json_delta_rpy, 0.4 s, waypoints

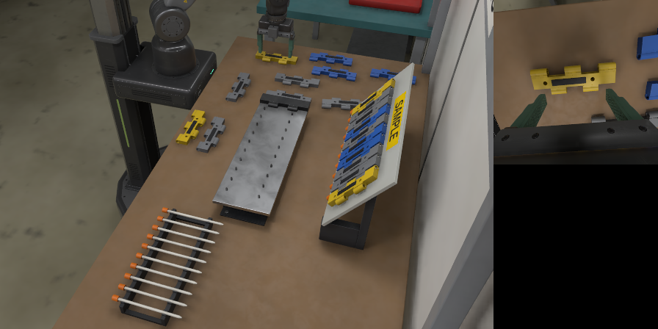R 386 135 49, 0 0 -100, 100 -2 0, 97. Base. Camera 740 -1357 1009, -21 68 -70, 96 29 -1

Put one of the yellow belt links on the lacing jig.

{"arm": {"position": {"x": -0.8, "y": -1.2, "z": -29.2}, "rotation": {"roll": 0.2, "pitch": 0.1, "yaw": 0.5}}, "base": {"forward": 0.0, "left": 0.2, "turn_left": 0.0}}
